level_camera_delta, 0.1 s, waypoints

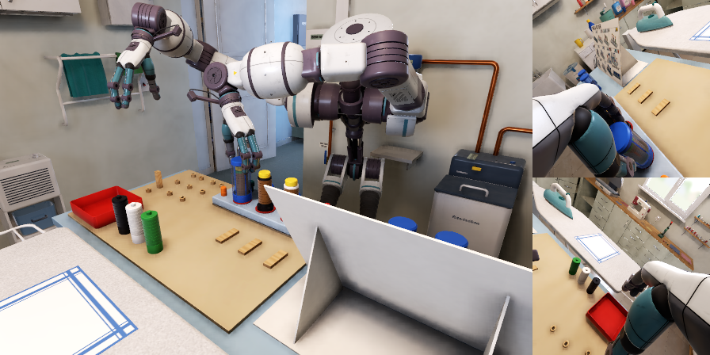R -381 151 1001, 0 100 0, -38 0 -92, 119, tips 21 -13 152, 30 130 154, 6 130 154. L -83 322 884, 0 100 0, -58 0 82, 64, tips 21 -15 153, 30 -100 154, 6 -101 154. Base. Camera 479, -1 38 92, 100 2 0

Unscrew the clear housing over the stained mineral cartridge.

R500500500t500500500i500500500m500500500 L501500501500503500499t500499500i500500500m500500500 B501500500
